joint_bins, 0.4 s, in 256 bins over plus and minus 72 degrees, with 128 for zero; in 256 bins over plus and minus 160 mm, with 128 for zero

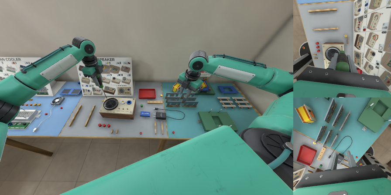R joints 77 79 -73 128 91 -95 -61, 424 -374 188, 0 0 -100, -94 -34 0, 30. L joints 85 21 -76 80 82 -103 113, 665 85 222, 1 4 -100, 82 -57 -1, 29. Torso joints 625. Base. Head -20 49. Camera 128 -29 612, 62 -23 -75, -34 -94 0

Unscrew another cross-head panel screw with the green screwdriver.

128 128 128 128 129 128 128 69 133 128 124 128 133 129 148 0 126 128 128 128 128 128
